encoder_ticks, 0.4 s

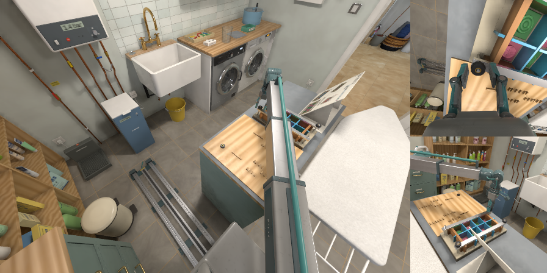R joints -35 93 236 236 0 -93 -163, 810 537 945, 0 0 -100, 32 -95 0, 41. Torso joints 630. Base. Camera 6 225 1613, 42 45 -79, 73 -68 0
1647,3109,236,236,2048,987,188,41,630,0,0,2048

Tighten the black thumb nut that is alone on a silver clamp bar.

1647,3109,236,236,2048,986,110,41,630,0,0,2048
